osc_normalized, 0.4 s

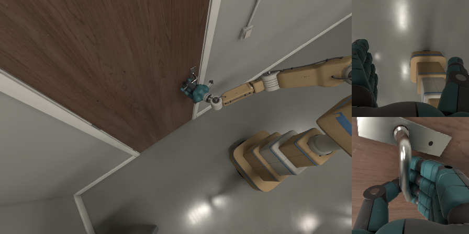R 449 -814 983, 19 -95 -24, -31 17 -94, 0, tips 0 -12 179, 43 4 182, 14 4 182, -14 4 182, -43 4 182. L 654 241 995, 0 0 -100, 0 -100 0, 156, tips 0 97 180, 43 -93 183, 14 -93 183, -14 -93 183, -43 -93 183. Camera 826 -313 1934, -18 -33 -93, -83 56 -4

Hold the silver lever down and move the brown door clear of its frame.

[-0.101, 0.000, -0.139, 0.000, 0.403, 0.003, 1.00, 0.000, 0.000, 0.000, 0.000, 0.000, 0.000, 0.000, 0.000, 0.000, 0.000, 0.000, 0.000, 0.000, 0.000, 0.000, 0.000, 0.000, 0.000, 0.000, 0.000, 0.000, -1.00, 0.000, 0.000, 0.000, 0.000, 0.000, 0.000, 0.000, 0.000, 0.000, 0.000, 0.000, 0.000, 0.000, 0.000, 0.000]
